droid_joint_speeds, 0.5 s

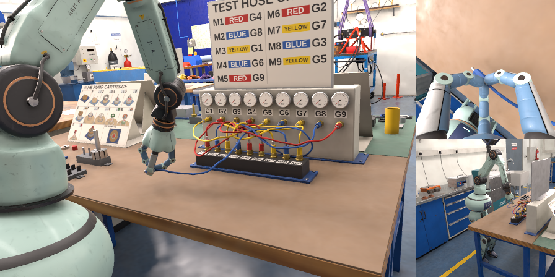R joints 4 28 130 59 29 32, 352 74 855, 2 41 -91, -4 -91 -41, 5, tips 0 -12 129, 9 2 133, -10 2 133. Torso joints 280. Base. Camera -315 -592 1179, 80 55 -25, 55 -83 -9

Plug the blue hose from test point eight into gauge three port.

[0.11, -0.45, -0.01, -0.24, 0.32, 0.76, 1.00, 0.000, 0.002, -0.001, -0.002, -0.003, 0.001, 0.003, -0.001, -0.001, 0.000, 0.000, 0.000, 0.000]
